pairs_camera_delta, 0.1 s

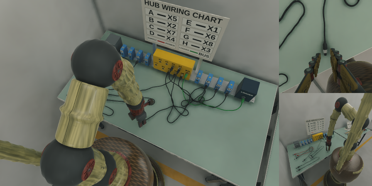R 3 160 1055, 8 45 89, 58 70 -41, 28. Base. Camera 1923, -9 -45 -89

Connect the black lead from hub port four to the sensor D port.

position x=+15 y=-1 z=+21 rotation rx=+0.4 ry=+0.5 rz=+0.3 | base forward=+0 left=+0 turn_left=+0.0
